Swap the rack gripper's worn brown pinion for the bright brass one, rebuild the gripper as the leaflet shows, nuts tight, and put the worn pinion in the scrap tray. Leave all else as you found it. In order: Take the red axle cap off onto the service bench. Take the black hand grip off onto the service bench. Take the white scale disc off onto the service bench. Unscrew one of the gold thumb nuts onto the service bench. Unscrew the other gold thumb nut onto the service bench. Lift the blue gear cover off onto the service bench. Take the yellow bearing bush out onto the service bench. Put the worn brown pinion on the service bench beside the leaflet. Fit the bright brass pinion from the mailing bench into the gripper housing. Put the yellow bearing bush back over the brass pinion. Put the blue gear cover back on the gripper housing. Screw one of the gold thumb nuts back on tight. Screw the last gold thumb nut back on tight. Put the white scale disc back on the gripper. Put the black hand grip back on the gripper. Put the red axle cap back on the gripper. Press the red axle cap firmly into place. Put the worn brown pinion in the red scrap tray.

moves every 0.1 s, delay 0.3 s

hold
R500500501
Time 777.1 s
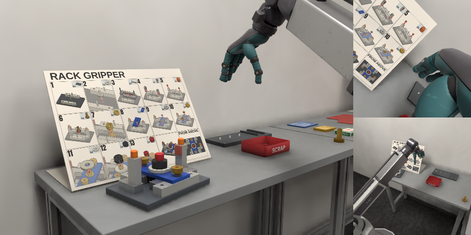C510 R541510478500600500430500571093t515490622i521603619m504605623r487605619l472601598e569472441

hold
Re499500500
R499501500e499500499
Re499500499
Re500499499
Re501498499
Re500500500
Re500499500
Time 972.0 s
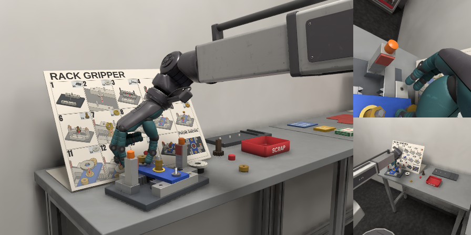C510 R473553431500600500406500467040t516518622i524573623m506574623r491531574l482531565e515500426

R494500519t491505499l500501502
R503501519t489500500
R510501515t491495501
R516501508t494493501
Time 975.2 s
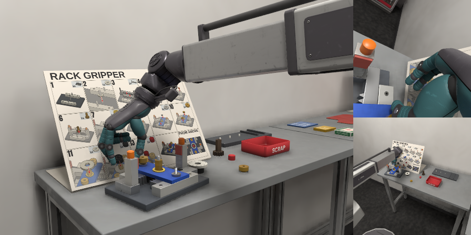C510 R467553436500600500406500467031t526528620i524574623m506574623r491532578l482532570e508500429

R517501495t491481504
R512502495t497476505
Rt503472506
Rt506470506
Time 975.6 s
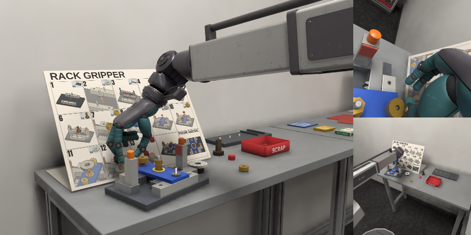C510 R472552437500600500406500467020t509539617i524574623m506574623r491532578l482532570e512499431

Rt512475504
Rt511492501
Rt506508500
Rt502513499
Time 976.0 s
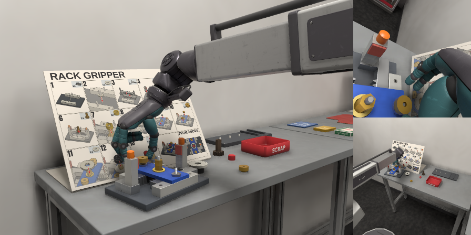C510 R474553436500600500406500467043t506516622i524574623m506574623r491532578l482532570e514499430

Rt500512499
hold
Rt500507499
Rt500508499
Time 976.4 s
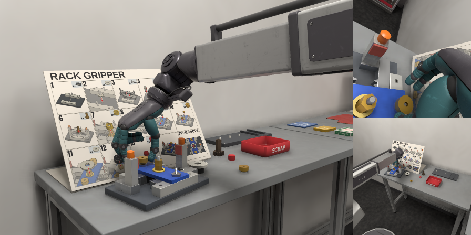C510 R474553436500600500406500467044t515515622i524574623m506574623r491532578l482532570e515500430

R499500498t500509499
R499500492
R496500487t500510499
R491500486t502512499
R486501490t501513498
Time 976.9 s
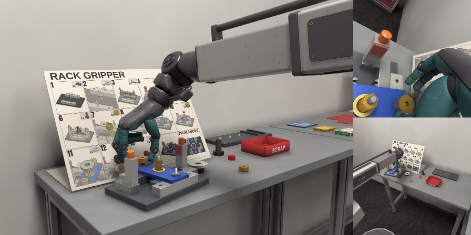C510 R474553436500600500406500467043t514516622i524574623m506574623r491532578l482532570e515500430

R484501498t500514498
R484501506t498510498
R489500512t498502499
R495500514t499495501
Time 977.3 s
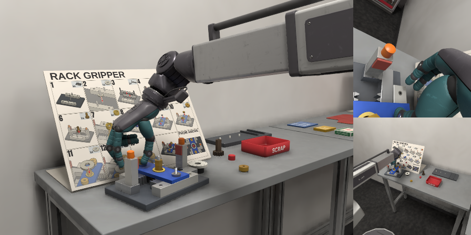C510 R471553431500600500406500467036t518523622i524574623m506574623r491532578l482532570e513500425

R502500515t499492501
R508500513
R514501509t499491501
R516501503t500488502
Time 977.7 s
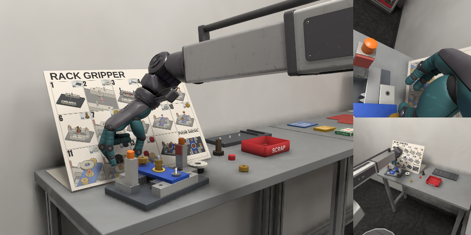C510 R467553435500600500406500467030t516528621i524574623m506574623r491532578l482532570e508500429

R516501496t502486503
R513500490t505485503
R508500485t509490502
R500500484t509497501
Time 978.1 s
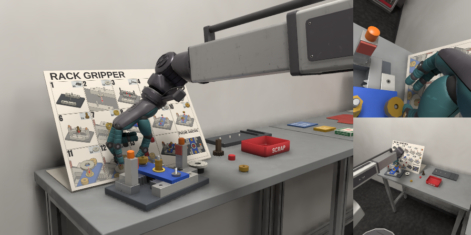C510 R471553438500600500406500467032t509527620i524574623m506574623r491532578l482532570e512500432

R493501487t506502500
R488501492t503504500
R486501498t499506499
R486501504t496508499
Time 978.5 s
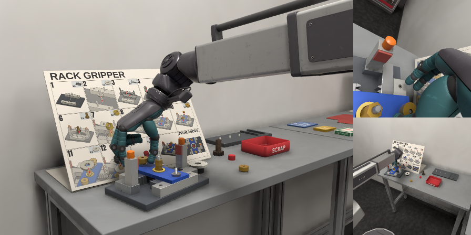C510 R474553433500600500406500467046t516512623i524574623m506574623r491532578l482532570e515500427

R490501511t495507499
R495501515t493506499
R502501517t491503499
R508501516t490498500
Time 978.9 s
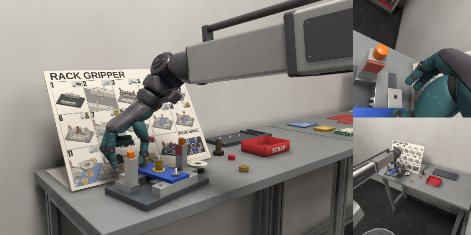C510 R468554432500600500406500467040t521519622i524574623m506574623r491532578l482532570e510500426

R513501512t492493501
R516502505t495489502
R516501497t498487502
R513501493t502488502
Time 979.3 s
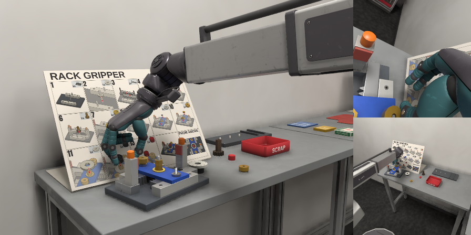C510 R468553437500600500406500467028t513531620i524574623m506574623r491532578l482532570e509500431

R508500494t507490502
Rt510495502
Rt508499501
Rt506502500
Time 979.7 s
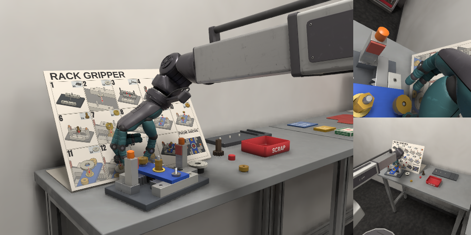C510 R474554437500600500406500467041t506518621i524574623m506574623r491532578l482532570e514500430

R502500501500499500500t504504500
R508500502500497500500t503506500
R511499503500491500500t501506500
R508499502500479500500t499504499
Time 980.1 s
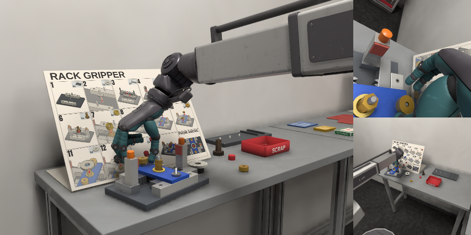C510 R474554436500600500406500467044t516514623i524574623m506574623r491532578l482532570e515500430

R503500502500468500500t498502499
R500500502499459499500
R500500501499454499500t498500500
R500500501500453499500t499500500
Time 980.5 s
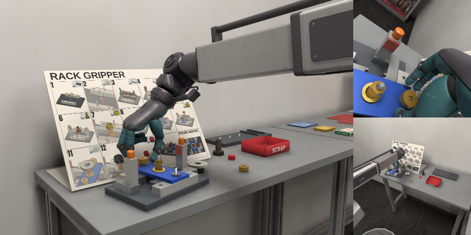C510 R477553436499600501415500448038t517521622i524574623m506574623r491532578l482532570e515500433

R500500501500454499500
R500500501499460499500
R500500501499470499500
R499500500499483499500
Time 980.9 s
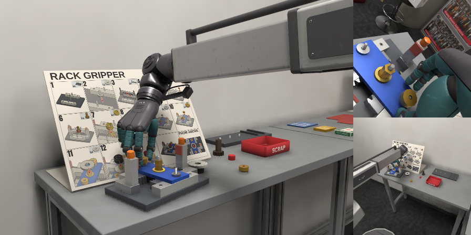C510 R478554437500600501464501407038t515521622i524574623m506574623r491532578l482532570e502500444

hold
R500499501500499500500
hold
hold
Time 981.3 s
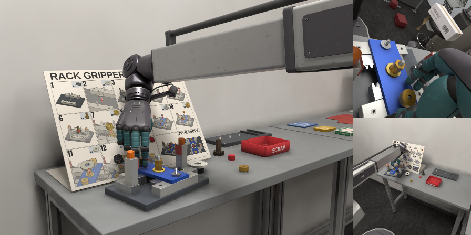C510 R477554437500600500499500400038t515521622i524574623m506574623r491532578l482532570e491501446

hold
Ri500501500
R501500501500501500500t500504500i500497500m500497500
Rt500505500i500496500m500496500
R500500500500501500500m500496500
R500500500500501500500t500504500i500497500m500496500
R500500501500502500500t500504500i500497500m500496500
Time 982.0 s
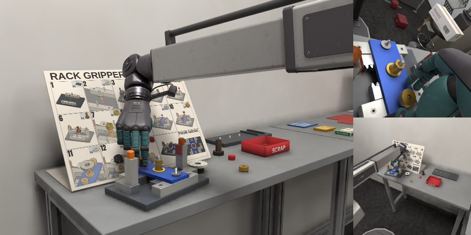C510 R477553437500600500499500400037t515521622i524573623m506573623r491532578l482532570e491501446

R501500501500503500500t500504500i500497500m500496500
R501500501500506500500t500504500i500497500m500496500
R500500501500515500500t500499500i500496500m500496500
R500500500500526500500m500496500
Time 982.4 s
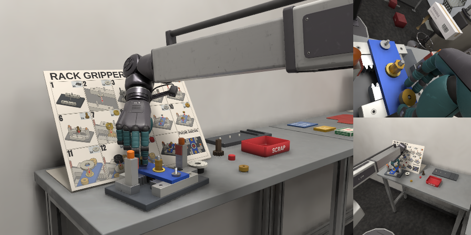C510 R477554437500600500497500400026t515527622i524569623m506568623r491532578l482532570e491501446

R501500500500539500500i500496500m500496500
R501499500500549500500i500496500m500496500
R500499500500553501500i500496500m500501500
R500500500500553501500t500502500i500501500m500499500
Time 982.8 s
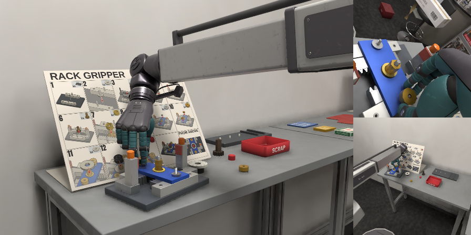C510 R477554437500600500476500403022t515527622i524565623m506563623r491532578l482532570e496501446

R500500501501554501500t501507498i500498499m500496498r500499498l501500500
R501500501501554501500t501513496i499496499m500492497r500499496l501500497
R501500501501554501500t502516495i499492498m500491496l502499496
R501500501501554501500r500499496l502499496
